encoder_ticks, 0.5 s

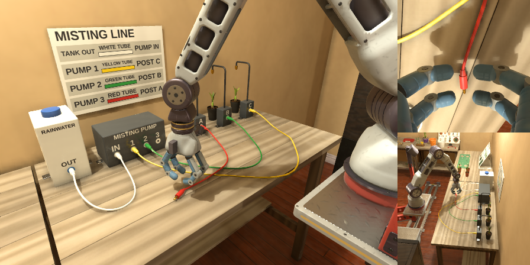R joints -40 34 117 4 28 -162, 665 321 45, -1 3 -100, -95 -32 0, 21, tips 19 -19 131, 18 19 130, -18 18 131, -18 -19 131. Torso joints 380. Base. Camera 205 622 443, 72 -56 -42, -62 -79 -2
1594,2440,3378,2090,2367,201,21,19,-19,131,18,19,130,-18,18,131,-18,-19,131,380,0,0,2048

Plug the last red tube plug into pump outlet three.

1593,2460,3385,2089,2329,193,22,19,-20,131,18,18,130,-18,18,131,-18,-19,131,380,0,0,2048
